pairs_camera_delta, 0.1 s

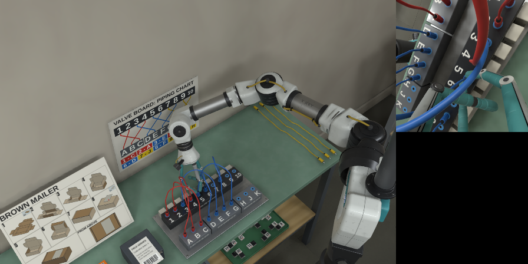R 2 231 1789, 24 86 45, -51 -29 81, 39, tips 0 53 154, 8 9 201, -9 8 202. Base. Camera 1565, -2 -67 -74

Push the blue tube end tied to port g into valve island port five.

position x=+0 y=+1 z=+3 rotation rx=+0.2 ry=-0.5 rz=-0.1 grip=+1 thumb thumb_x=+0 thumb_y=+0 thumb_z=+0 index index_x=-7 index_y=+2 index_z=-1 middle middle_x=+8 middle_y=+7 middle_z=-1 | base forward=+0 left=+0 turn_left=+0.0
